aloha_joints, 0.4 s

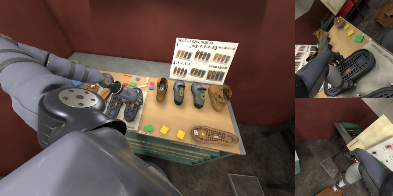R joints 74 91 -49 127 73 -91 57, 423 -421 364, 0 0 -100, 91 -42 0, 96, tips 15 -12 123, 21 106 124, 4 106 125, -13 107 122, -28 104 102. L joints 54 105 -98 126 107 -17 -66, 302 379 80, 14 9 -99, -54 84 1, 72, tips 16 -4 125, 21 -90 126, 4 -93 126, -12 -89 121, -27 -86 110. Torso joints 800. Base. Head 45 53. Camera 103 52 642, 42 42 -80, 70 -71 0
[0.939, 1.836, -1.705, 2.200, 1.863, -0.305, -1.148, 0.75, 0.016, -0.004, 0.125, 0.021, -0.090, 0.126, 0.004, -0.093, 0.126, -0.012, -0.089, 0.121, -0.027, -0.086, 0.110, 1.292, 1.593, -0.859, 2.212, 1.275, -1.582, 1.003, 1.00, 0.015, -0.012, 0.123, 0.021, 0.106, 0.124, 0.004, 0.106, 0.125, -0.013, 0.107, 0.122, -0.028, 0.104, 0.102, 0.800, 0.000, 0.000, 0.000, 0.780, 0.932]

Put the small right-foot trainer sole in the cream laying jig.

[0.914, 1.794, -1.752, 2.175, 1.839, -0.222, -1.165, 0.59, 0.017, -0.040, 0.120, 0.020, -0.068, 0.124, 0.004, -0.080, 0.124, -0.012, -0.087, 0.121, -0.028, -0.087, 0.109, 1.292, 1.595, -0.859, 2.213, 1.276, -1.580, 1.003, 1.00, 0.015, -0.012, 0.123, 0.021, 0.106, 0.124, 0.004, 0.106, 0.125, -0.013, 0.107, 0.122, -0.028, 0.104, 0.102, 0.800, 0.000, 0.000, 0.000, 0.780, 0.932]
